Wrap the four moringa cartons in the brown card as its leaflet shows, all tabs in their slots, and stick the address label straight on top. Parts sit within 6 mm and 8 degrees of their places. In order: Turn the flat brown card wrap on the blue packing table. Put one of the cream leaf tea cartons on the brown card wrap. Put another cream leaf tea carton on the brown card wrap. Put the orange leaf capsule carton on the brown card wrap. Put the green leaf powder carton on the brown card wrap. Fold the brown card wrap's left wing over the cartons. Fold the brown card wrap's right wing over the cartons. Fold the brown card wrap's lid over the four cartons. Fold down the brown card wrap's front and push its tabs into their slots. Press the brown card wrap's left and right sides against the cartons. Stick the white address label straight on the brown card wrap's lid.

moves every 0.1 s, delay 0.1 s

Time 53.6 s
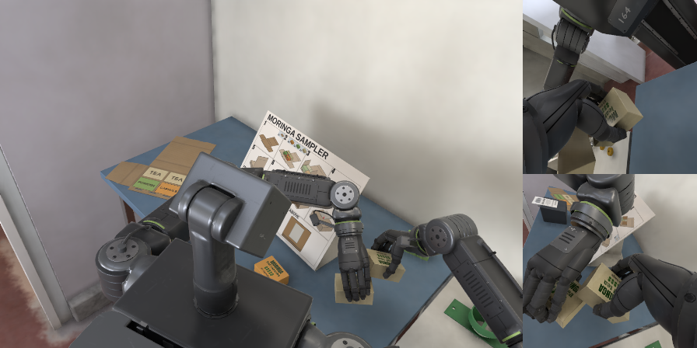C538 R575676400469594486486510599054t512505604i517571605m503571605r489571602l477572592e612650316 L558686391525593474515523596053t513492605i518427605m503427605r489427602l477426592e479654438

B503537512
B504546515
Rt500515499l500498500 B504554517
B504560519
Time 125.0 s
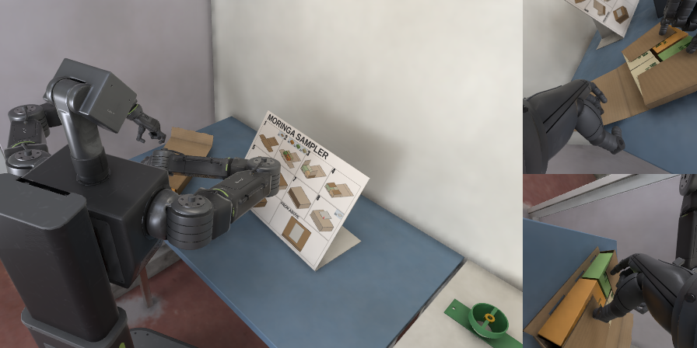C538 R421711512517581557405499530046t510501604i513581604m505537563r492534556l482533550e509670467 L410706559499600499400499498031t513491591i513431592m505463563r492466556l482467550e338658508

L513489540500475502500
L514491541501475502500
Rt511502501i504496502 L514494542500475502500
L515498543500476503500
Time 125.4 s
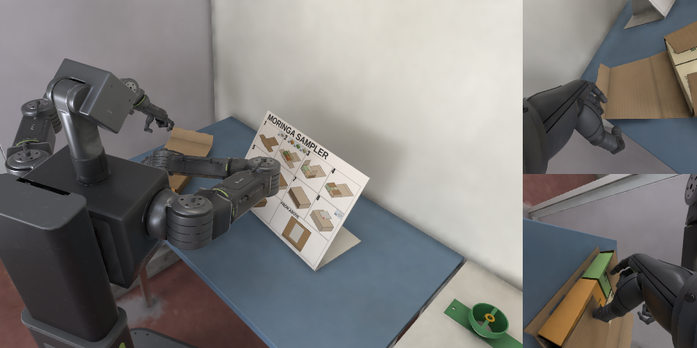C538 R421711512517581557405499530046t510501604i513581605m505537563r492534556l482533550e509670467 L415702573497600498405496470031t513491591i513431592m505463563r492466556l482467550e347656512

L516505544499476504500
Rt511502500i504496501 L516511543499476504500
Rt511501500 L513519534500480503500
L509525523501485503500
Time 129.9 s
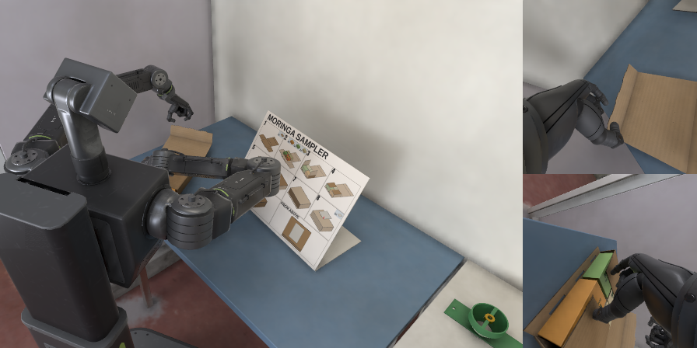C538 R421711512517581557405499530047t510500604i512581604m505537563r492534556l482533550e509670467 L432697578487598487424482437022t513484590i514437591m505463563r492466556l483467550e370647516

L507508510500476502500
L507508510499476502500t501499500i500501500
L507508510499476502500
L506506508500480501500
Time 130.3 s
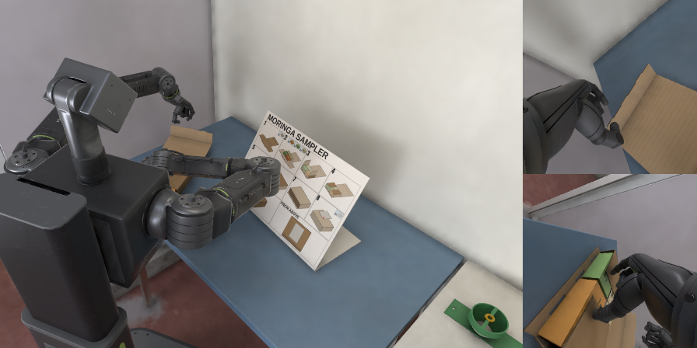C538 R421711512517581557405499530047t510500604i512581604m505537563r492534556l482533550e509670467 L435699581490598482446480418021t513484590i514437591m505463563r492466556l482467550e377647516

Ri504491501 L503504505500488501500
hold
L500501501
Ri504490502
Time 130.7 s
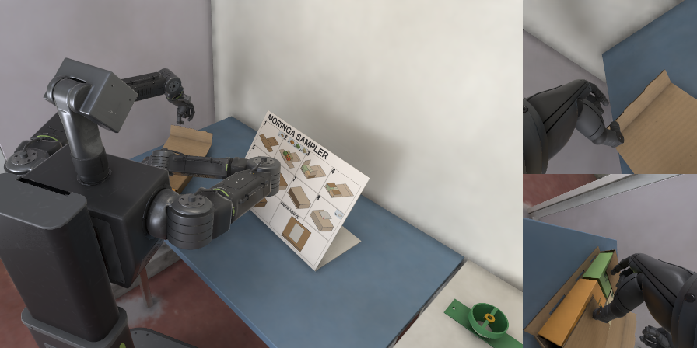C538 R421711512517581557405499530046t510500604i513581604m505537563r492534556l482533550e509670467 L436700583491598481458479412021t514484590i514438591m505463563r492466556l482467550e380647515

hold
L500502499
L499509498t500497499i501503499m500500499r500500499l500500499
L498518496500499500500t500498500i500502500
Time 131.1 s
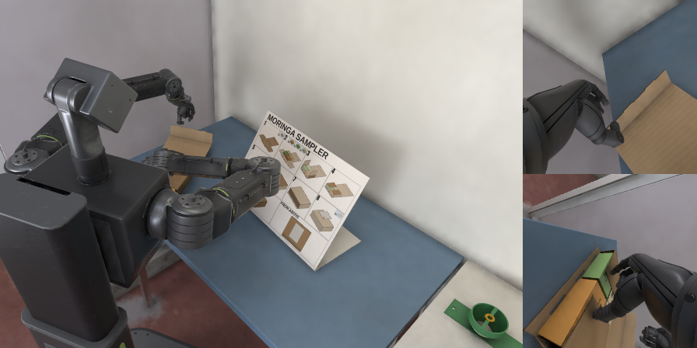C538 R421711512517581557405499530046t510501604i513581605m505537563r492534556l482533550e509670467 L436701583491598481458479412020t514483590i514438591m505463563r492466556l482467550e380648515

L497525494t500498500i500502500e494508501
L497526494t500494499i500506499m500500498r500500498l500500499e494507500
L498519495t500499500i500502500m500500501r500500501l500500501
Lt501495499i501505499m500500499r500500499l500500499
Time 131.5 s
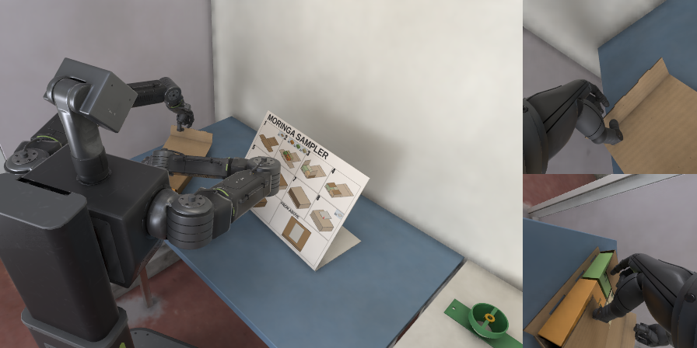C538 R421711512517581557405499530046t510501604i512581605m505537563r492534556l482533550e509670467 L435709581491598481459479411013t514478590i514443591m505463561r492466554l482467549e377650516

Lt500503501i500497501m500500501r500500501l500500501
Lt500500501i500502501
Lt500498501i500504501
Li500505500
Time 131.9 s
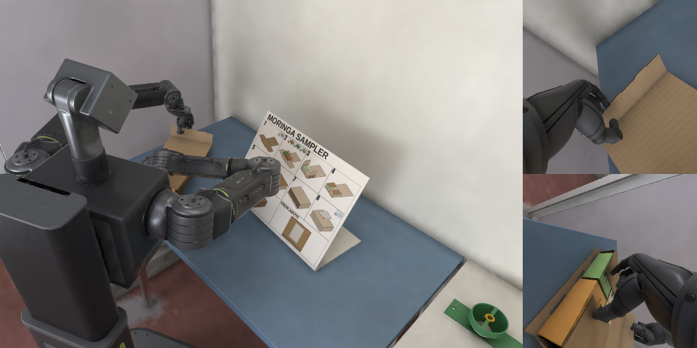C538 R421711512517581557405499530046t510501604i512581605m505537563r492534556l482533550e509670467 L435710581491598481459479411012t514478591i514444592m505463562r492466555l482467550e377650516

Rt510507501 Lt501495500i501505500
Li501505500
Rt510507500 Lt500497500i500505500
Li500505500
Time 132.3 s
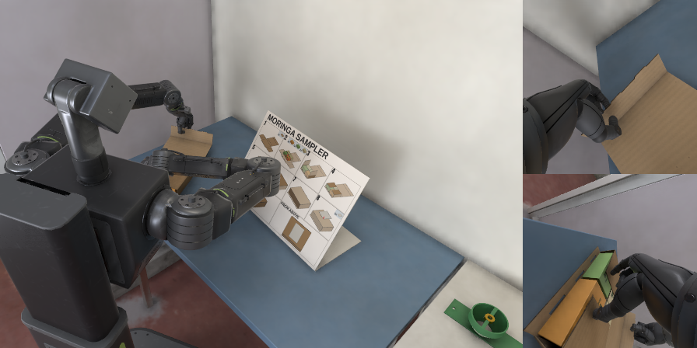C538 R421711512517581557405499530046t510501604i512581605m505537563r492534556l482533550e509670467 L435710581491598481459479411004t515474591i515451592m505463562r492466555l482467550e377650516

Lt500498500i501505500
Lt500497500i501505500
Lt500496500i500499500
Lt500495500
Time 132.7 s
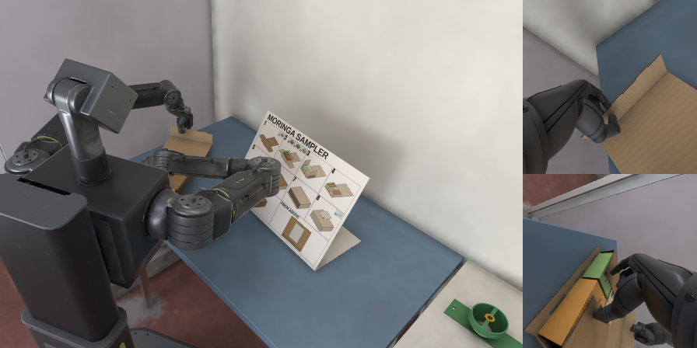C538 R421711512517581557405499530046t510501604i512581605m505537563r492534556l482533550e509670467 L435710581491598481459479411000t515471591i516455592m505463562r492466555l482467550e377650516

Lt500495500
Lt500495500i500499500
Lt500495499
Lt500497498i500505498l500500499
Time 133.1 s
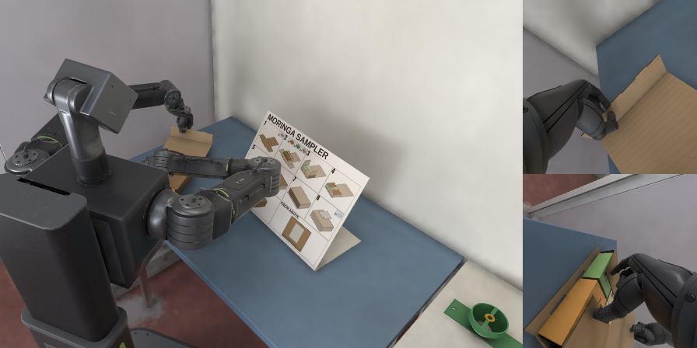C538 R421711512517581557405499530045t510501604i512581605m505537563r492534556l482533550e509670467 L435710581491598481459479411000t515465591i516452592m505463562r492466555l482467550e377650516

Rt511506501 Lt501494495i502510495m500500498r500500498l500500498
Lt502490492i503513492m500500497l501500498
Lt502489492r500500497l501500498
Lm500500497l501500498
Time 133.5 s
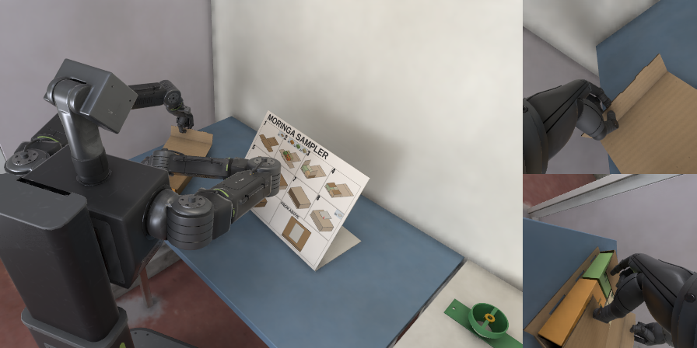C538 R421711512517581557405499530045t510501604i512580605m505537563r492534556l482533550e509670467 L435710581491598481459479411000t515466590i516455591m505463559r492466553l482467548e377650516

L499497499501500500500t501488492r500500498
L498490496502500499500m500500497r500500498l500500498
L498484493502500499500
L497480491503500499500m500500497r500500498l500500498
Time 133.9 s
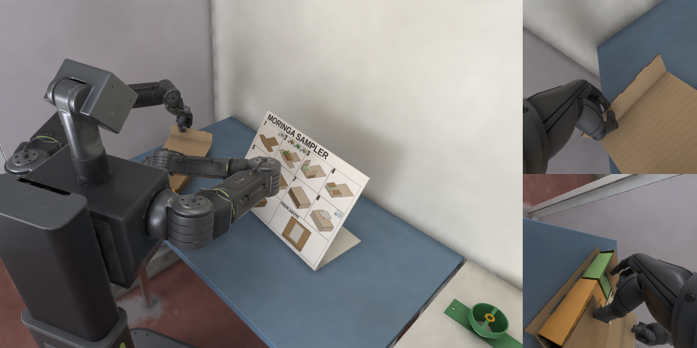C538 R421711512517581557405499530045t510501604i513580605m505537563r492534556l482533550e509670467 L435707580492598482459481411000t515465590i516455591m505463556r492467551l482467546e374648516

L496477487503500499500
Rt511505501 L495471481504500498500m500500498r500500498l500499498
L493468475505500497500
Ri504492502 L492466469506500497500
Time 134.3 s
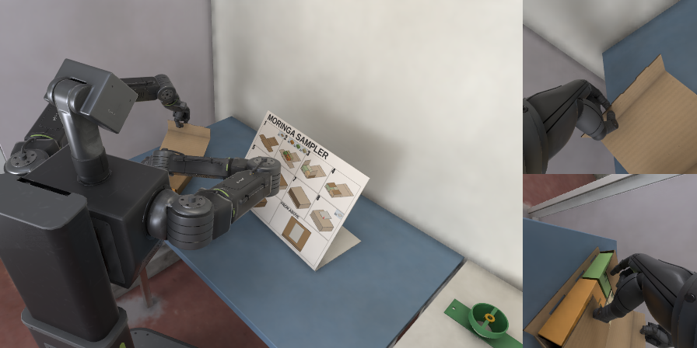C538 R421711512517581557405499530045t510501604i512580605m505537563r492534556l482533550e509670467 L433698574494599488459486410000t515466590i516455591m505463554r492467549l482466544e365642515

L491468464506501497500m500499499r500499499l500499499e462476489
L490471460506501497500e462478487
Ri505493501 L489476456506501497500e463482486
L488481454506500497500e465486485
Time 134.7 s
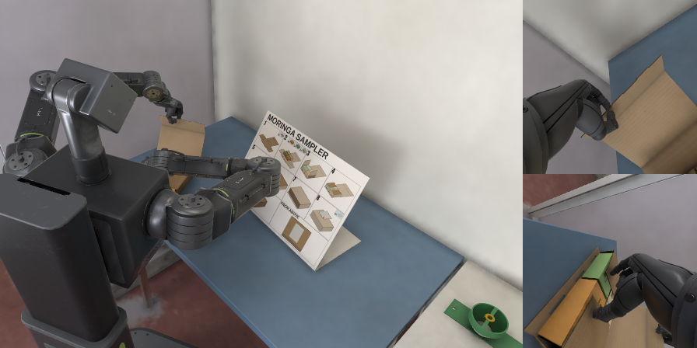C538 R421711512517581557405499530045t510501604i512580605m505537563r492534556l482533550e509670467 L429688562498600497458496409000t515465590i516455591m505462553r492466548l482465543e351634511

L488485452505500497500r499499499
L488488451505500498500
L488490452506501498500
Ri505494501 L489492453506501498500
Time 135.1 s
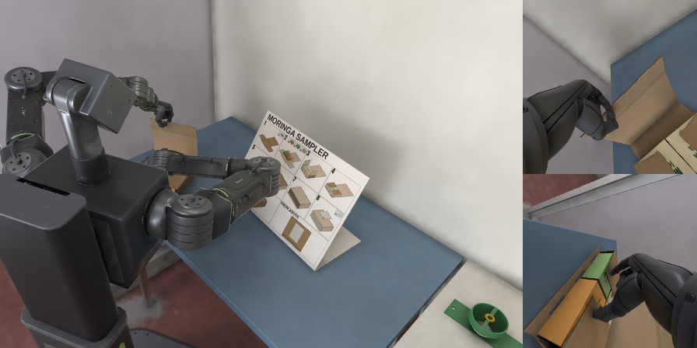C538 R421711512517581557405499530045t510501604i513580605m505537563r492534556l482533550e509670467 L424683546502600505458505409000t515465590i516455591m505462553r491465547l482465543e340631507

L490494456506501497500
L491496459505500497500e481500489
L492497461505500498500e485500491
Ri505495501 L492499463505500498500e487499491
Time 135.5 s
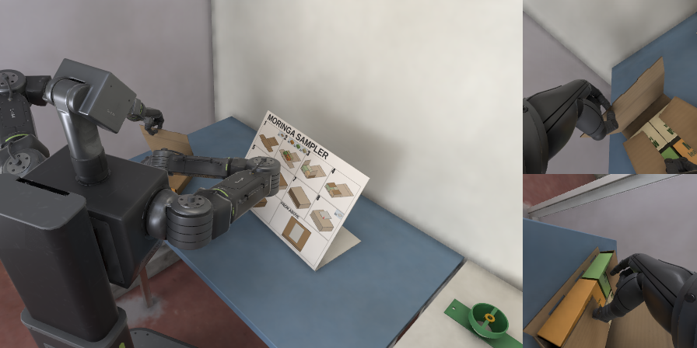C538 R421711512517581557405499530045t511501604i513580605m505537563r492534556l482533550e509670467 L420681532506599512459514410000t515465590i516455591m505462553r491465547l482465543e332632503

L494500471
L497501482
Ri505496501
L502500498
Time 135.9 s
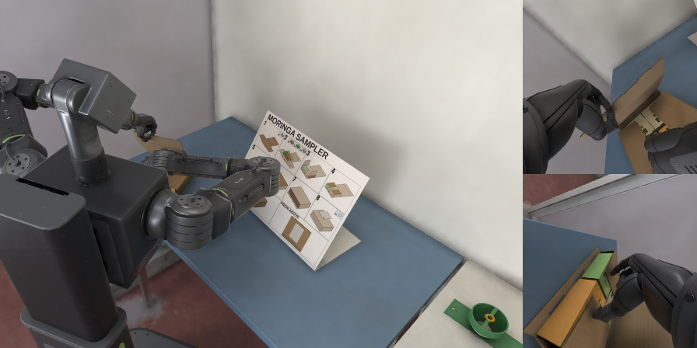C538 R421711512517580557405499530045t510501604i513580605m505537563r492534556l482533550e509670467 L418681525508598516459517410000t515465590i516455591m505462553r491465547l482465543e329632501

hold
Rt511505500
hold
Ri505497501 L503500502t502486490i503513491r500499500
L505498512498500501500t504479484i505519485
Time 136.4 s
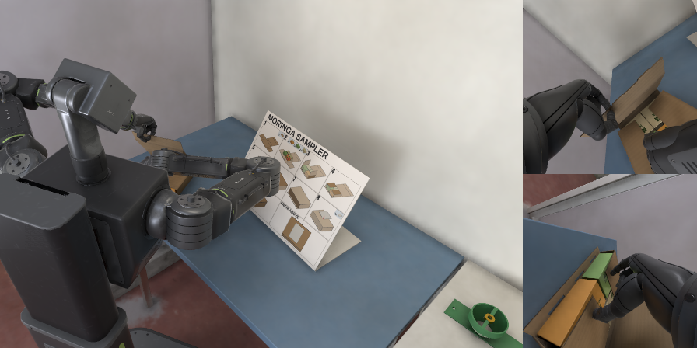C538 R421711512517580557405499530045t511501604i513580605m505537563r492534556l482533550e509670467 L418681525507599515459517410000t515465590i516455591m505462553r491465547l482465543e329632501

L508497523495501502500t504478482i505521483
L511496532494501503500t504477482
Rt511506501i505497501 L511496535493501503500i505521482
L511497535493500503500t504477481
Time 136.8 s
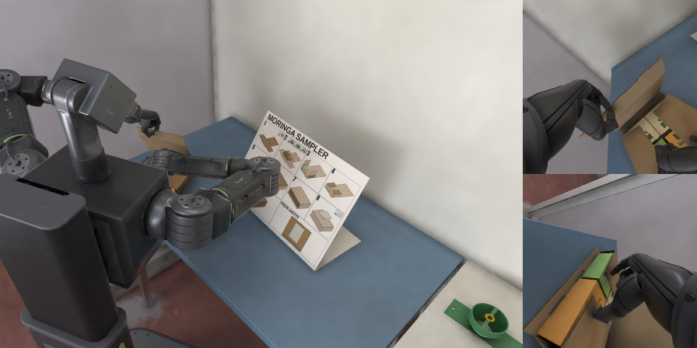C538 R421711512517580557405499530045t511501604i513580605m505537563r492534556l482533550e509670467 L420680533505599509458510410000t515465591i516455592m505462553r491464547l482465543e333631503

L510498534493500503500e520494510
L510500533494500503500
Ri505497501 L509502532494500503500t503482487i504517487
L508503528495500502500t501493496i501507496
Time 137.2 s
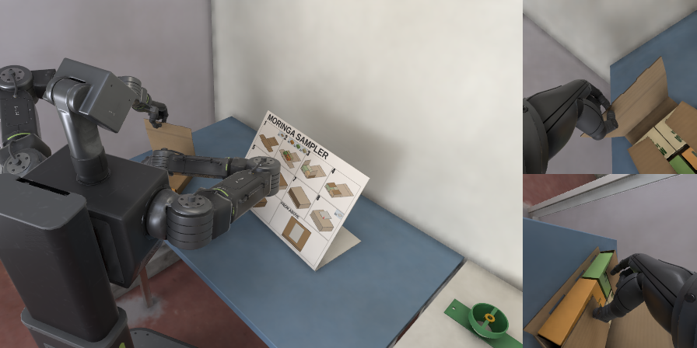C538 R421711512518580557405499530045t511501604i513581605m505537563r492534556l482533550e509670467 L424679544501600501458502409000t515465591i516455592m505462553r491464547l482465543e340629506

L507504524496500502500t500501500i500499500
R502509501t511505501 L506505521t500502500
L505504518498502501500t500501500
L504496514499507501500t500501500i500499500
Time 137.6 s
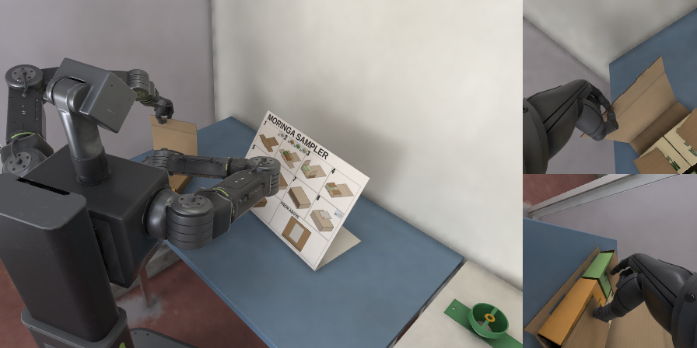C538 R421711512518580557405500530045t511502604i513581604m505537563r492534556l482533550e509670467 L426681551499600497458497409000t515467591i516453592m505462553r491464547l482465543e345630508

Rt511504500 L502487510499513500500t500503500i500497500
L502481507500518500500t500510500i499491500m500501503r500500501l500501503
L501479505500519500500t499514500i498487499m500500505r500502505
L501485503501514500500t499517500i498484500m500500505r500501504l500502505
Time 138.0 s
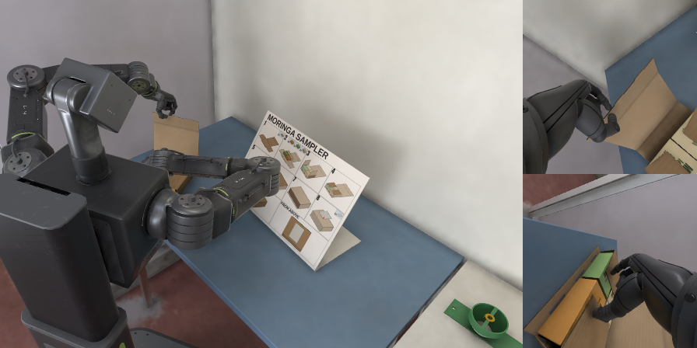C538 R421711512518580557405499530045t511501604i513581604m505537563r492534556l482533550e509670467 L427676554497600497443496418009t515475591i515445592m505463556r492465549l482466545e344630508

Lt497516500i498485500m500500505
L500497501t498511500m500501504r500500502l500500502
Ri505496502 Lm500501504l501500501e500497499
L500500500r500500502l501500501
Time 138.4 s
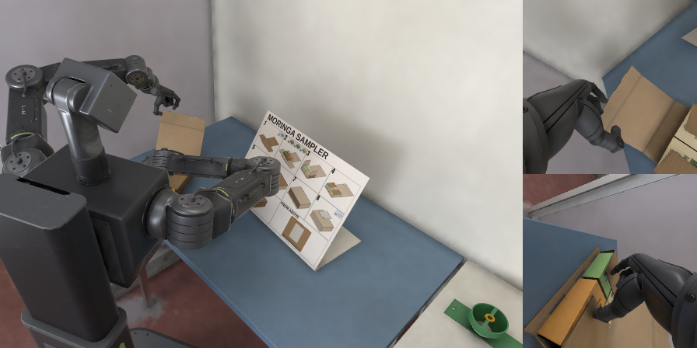C538 R421711512517581557405499530045t511501604i513581605m505537563r492534556l482533550e509670467 L427673554498600498437497422031t512491591i513431592m505464561r492466552l482467548e344630508

Lr500500502
Ri505496501 Ll500500501
Ll500500501
L497501504499504500500r500500501
L492502511499512500500
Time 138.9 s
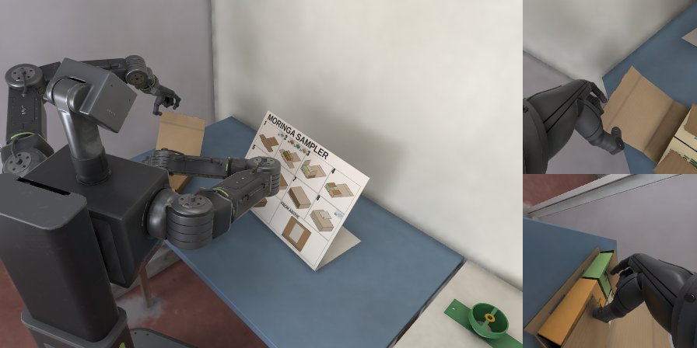C538 R421711512517581557405499530045t511501604i513581605m505537563r492534556l482533550e509670467 L427673554498600498437497422032t512491591i513430592m505464563r492466554l482467550e344630508

L487502518499518500500
L485503522500522500500r500501501
L484503523500523500500
Ri505496500 L484503523500523500500
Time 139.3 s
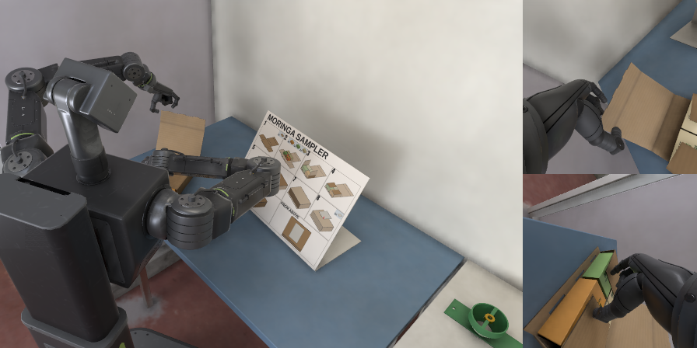C538 R421711512517580557405499530045t511501604i513581605m505537563r492534556l482533550e509670467 L423674560497600497423495437032t512491591i513430592m505464563r492466555l482467550e343634509

Rt510504501 L485504522501523499500
L486506521501523499500
Ri504495501 L488511519501523499500
Rt510504501 L490518516501524498500
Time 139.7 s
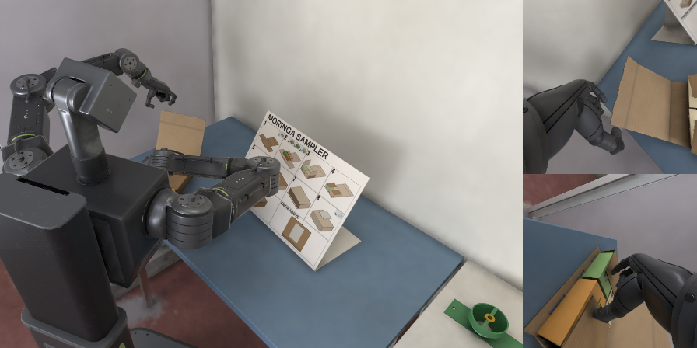C538 R421711512518581557405500530046t511501604i513581604m505537563r492534556l482533550e508670467 L418676568497600498408496460032t512491591i513430592m505464563r492467556l482467550e346639511

L492524513501524498500
L493526510501523497500e516517508
L493524503501523498500
Ri504495502 L493519494501523499500
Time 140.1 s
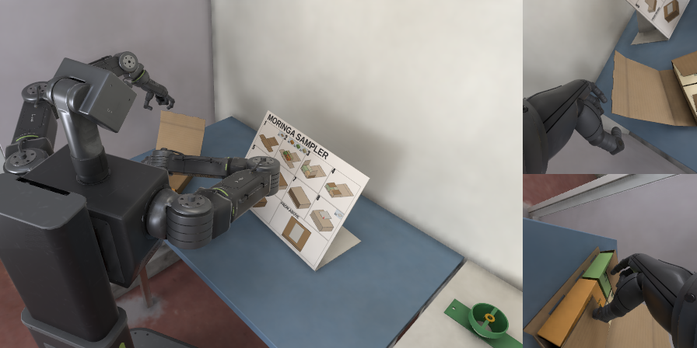C538 R421711512518581557405500531046t510501604i513581604m505537563r492534556l482533550e508670467 L416683572499600499401499487032t512491591i513430592m505464563r492467556l482467550e350646513

L492515484501523499500
L492512477500522500500
Rt510503501 L492513472500519500500
L492516468499514500500
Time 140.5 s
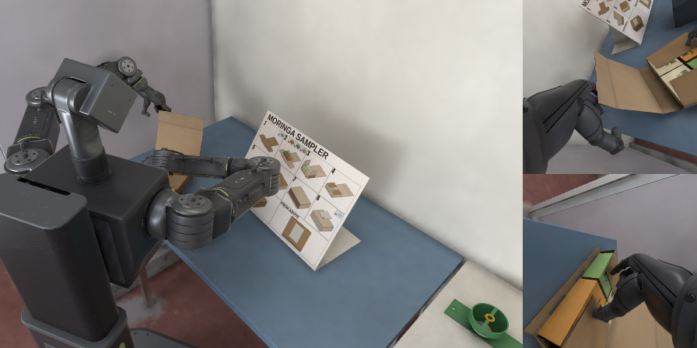C538 R421711512518581557405499530046t510501604i512581605m505537563r492534556l482533550e509670467 L413688567500600500401500513032t512491591i513430592m505464563r492467556l482467550e348649512

L493524471499508500500
Ri505495501 L495532481e485511494
Rt510503500 L497541491
L499546496
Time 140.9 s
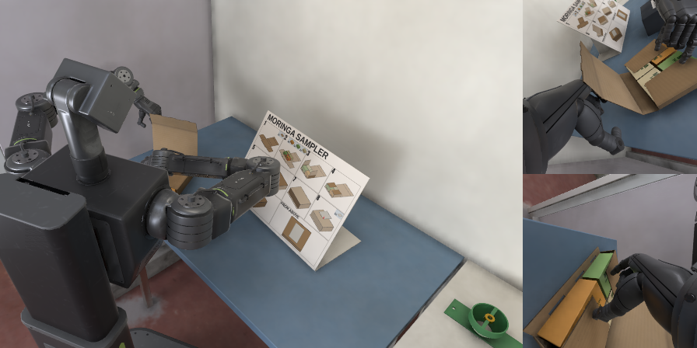C538 R421711512518581557405499530046t510500604i512581605m505537563r492534556l482533550e509670467 L410697559500600500403500523032t512491591i513430592m505464563r492467556l482467550e342653510

Rt510503500 L499549496
L499549495
L498542490
L496528484
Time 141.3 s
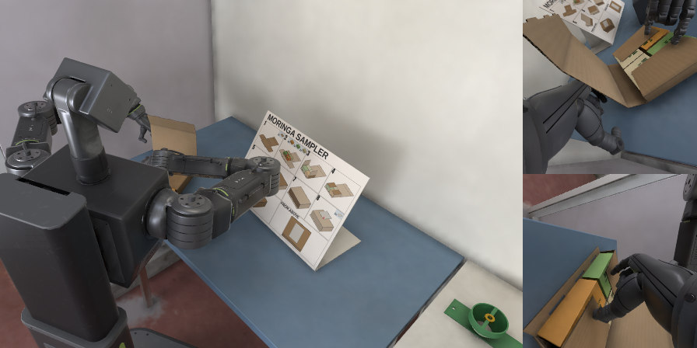C538 R421711512517581557405499530046t510500604i512581605m505537563r492534556l482533550e509670467 L410713558500600499403500523032t512491591i513430592m505464563r492467556l482467550e341660509

L495513480e483501491
L494501478
Ri505495502 L494496478
Rt510504501 L495494478
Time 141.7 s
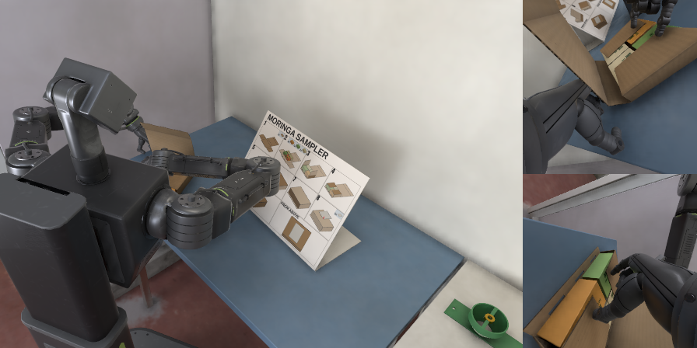C538 R421711512517581557405499530046t510500604i512581605m505537563r492534556l482533550e509670467 L408718551500600500403500523032t512491591i513430592m505464563r492467556l482467550e335660507

L496496482
L497498489
Ri505495501 Li500501500
hold
